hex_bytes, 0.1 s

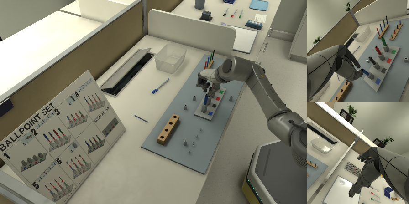R 477 447 1379, 0 100 0, -89 0 46, 104, tips 9 -10 133, 25 112 135, 7 113 135, -11 113 131. L 230 726 829, -3 100 4, 56 5 -83, 1, tips 16 -37 133, 17 -63 134, 7 -47 79, -11 -44 70. Base. Camera 865, 0 69 73, 100 -1 0

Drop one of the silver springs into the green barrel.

8008008008008008000008008008008008008008008008008008008007228AA7F58197ED7A8F327F88438077F57DB80C800800800800800800800800800
